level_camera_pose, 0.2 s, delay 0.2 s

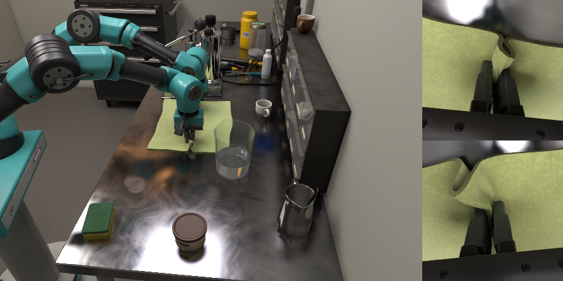R -74 662 890, 1 100 -1, -100 1 6, 8. L -61 662 1116, -1 100 0, 100 1 -6, 6. Camera 678, 0 60 80, 100 0 0
R482666472501600499400501506008 L485666529499600500600501494006

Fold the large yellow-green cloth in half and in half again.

R482664472502600498400502506005 L485664529501600500600499494005
